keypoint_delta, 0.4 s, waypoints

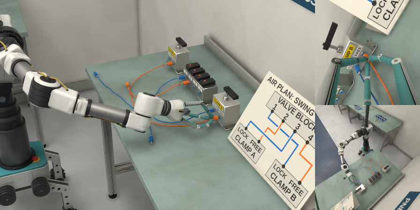R 192 1021 1431, 83 45 32, -43 89 -16, 6, tips 0 -8 199, 8 4 199, -10 5 199. Base. Camera 1947, -1 56 83, 100 1 0

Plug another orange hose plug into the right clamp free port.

R512496505498505499503495501t500509496i485492494m515492494 B500500500
